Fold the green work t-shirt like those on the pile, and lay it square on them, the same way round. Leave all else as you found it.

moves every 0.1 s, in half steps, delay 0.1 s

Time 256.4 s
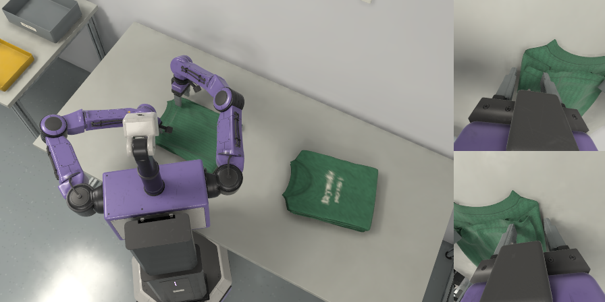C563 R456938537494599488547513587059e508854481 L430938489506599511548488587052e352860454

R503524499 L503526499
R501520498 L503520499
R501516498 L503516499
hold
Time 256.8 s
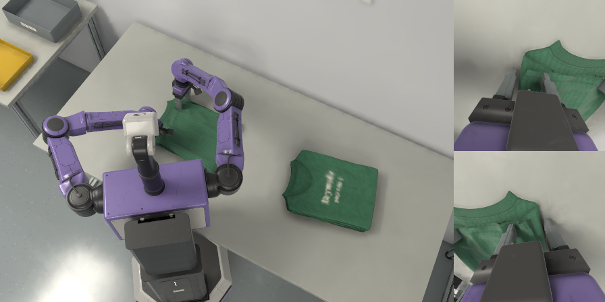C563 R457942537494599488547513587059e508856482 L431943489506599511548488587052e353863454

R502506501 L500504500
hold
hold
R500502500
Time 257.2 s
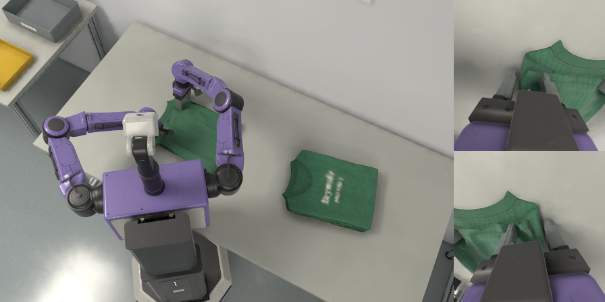C563 R457944537494599488547513587059e508857482 L431943489506599511548488587052e353864454

hold
R499502497500500500493 L502502501500500500494
R497502493 L503502507501500498500
R496502491497500501493 L506502509504500498495
R495502490496500502500 L505502510504500498500
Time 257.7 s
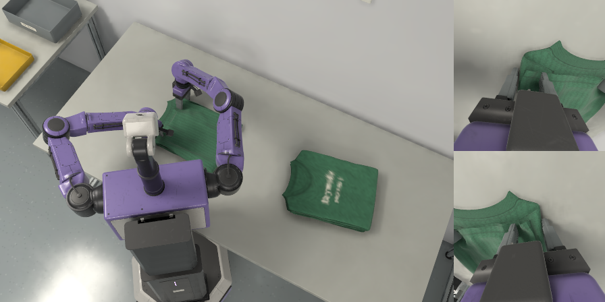C563 R457944536493599488547514587052e508857482 L431943489506599511548487587046e353864454

R495502492495500504494 L506502509505500496494
R495502492495500504500 L505502508505500496500
R495502492493500503493 L505502508507500497494
R494502491493500503500 L504502509507500497500
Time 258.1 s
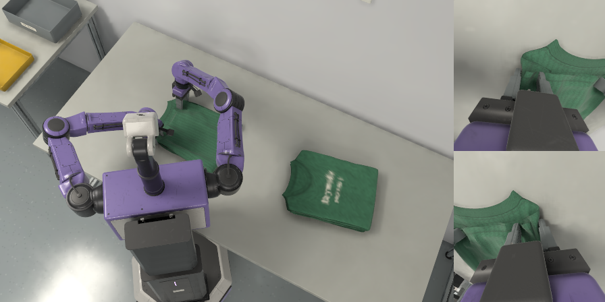C563 R456943535492599486547517587039e508857482 L432943491508599514547484586035e353864454

R494502491493500503493 L504502509508500495494
R494502491492500505500 L504502509509500494500
R495502490491500504493 L505502508510500495494
R495502490490500505500 L505502508510500495500
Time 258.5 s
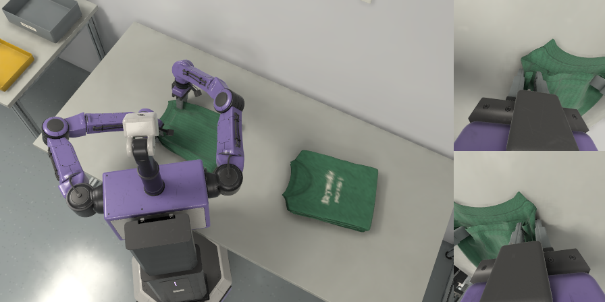C563 R455943534490598482547521586025e508858482 L433943492510598519547479586023e352864454

R495502492491500504493 L503502507509500496493
R496502495493500503500 L501502506
R498504496496500502500
hold
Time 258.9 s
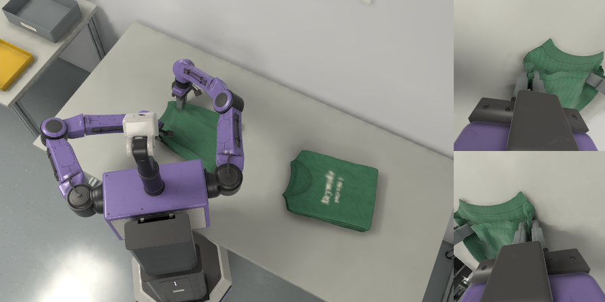C563 R454943532488597477546526585014e508859482 L433943493513596524546473584012e351865453

hold
hold
R498504499498500499494 L501502503500500500496
hold
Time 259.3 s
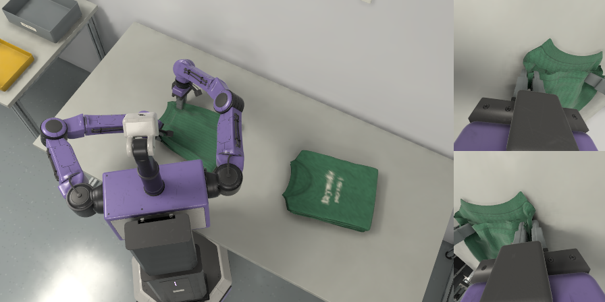C563 R454943532487596476546527584014e508860482 L433943493513596524546473584012e351865453

R498504499500500500494
L500504500
R500504500500500500495 L500504500500500500495
R501504498500500500495 L500504500500500500495
